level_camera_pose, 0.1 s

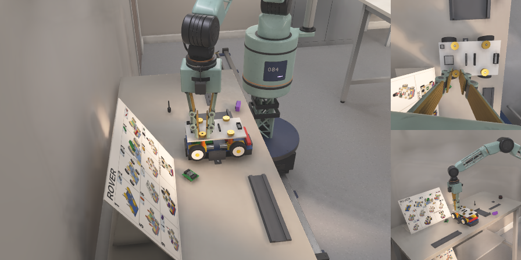R 6 676 949, 0 100 0, 100 0 -7, 23. Base. Camera 798, -2 58 81, 100 3 0
R501669487500600500600500493023 B500500500

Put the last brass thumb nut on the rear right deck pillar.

R502669487500600500598500483038
